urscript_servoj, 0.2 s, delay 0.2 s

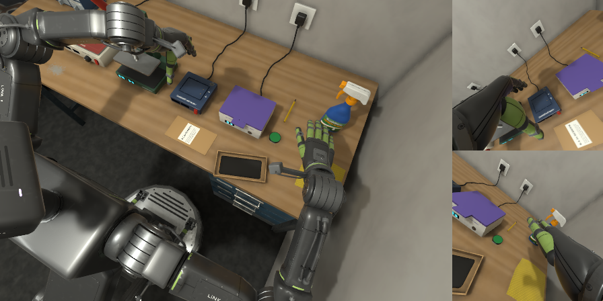R joints -1 85 28 103 90 -68 6, 457 -458 928, 21 9 -97, 97 12 22, 30, tips 56 104 75, 27 144 96, 5 153 102, -18 145 98, -39 120 89. L joints 125 8 -87 78 -92 92 -110, 491 -42 1046, 0 0 -100, -100 0 0, 96, tips 15 12 123, 21 -106 124, 4 -106 125, -13 -107 122, -28 -104 102. Torso joints 220. Camera 143 -374 1545, 33 18 -93, 48 -88 0
servoj([-0.0089, 1.4837, 0.4821, 1.7976, 1.5754, -1.1789, 0.0967]) # right
rq_move(177) # right
set_thumb([0.056, 0.104, 0.075]) # right
set_index([0.027, 0.144, 0.096]) # right
set_middle([0.005, 0.153, 0.102]) # right
set_ring([-0.018, 0.145, 0.098]) # right
set_little([-0.039, 0.120, 0.089]) # right
servoj([2.1895, 0.1417, -1.5228, 1.3692, -1.6057, 1.6085, -1.9143]) # left
rq_move(0) # left
set_thumb([0.015, 0.012, 0.123]) # left
set_index([0.021, -0.106, 0.124]) # left
set_middle([0.004, -0.106, 0.125]) # left
set_ring([-0.013, -0.107, 0.122]) # left
set_little([-0.028, -0.104, 0.102]) # left
set_torso([0.220])

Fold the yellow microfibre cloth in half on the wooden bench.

servoj([-0.2083, 1.1597, 0.6452, 1.8072, 1.3679, -1.0167, -0.0775]) # right
set_thumb([0.056, 0.104, 0.074]) # right
set_index([0.027, 0.144, 0.097]) # right
set_ring([-0.018, 0.144, 0.097]) # right
set_little([-0.040, 0.122, 0.086]) # right
